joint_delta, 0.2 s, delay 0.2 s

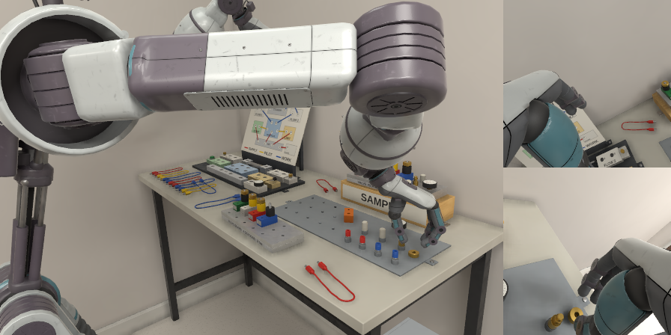R joints 109 56 -124 102 -132 77 -59, 696 -435 909, 2 -4 -100, 50 -87 4, 28, tips 21 34 153, 34 82 155, 9 82 154. L joints 91 35 -45 102 52 -105 45, 752 159 1325, 0 0 -100, -100 0 0, 119, tips 22 14 152, 30 -130 154, 6 -130 154. Torso joints 533. Camera -126 -869 1372, 58 76 -29, 78 -62 -7

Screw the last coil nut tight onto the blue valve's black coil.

R496499500498497497503501t500500500i500500500m500500500
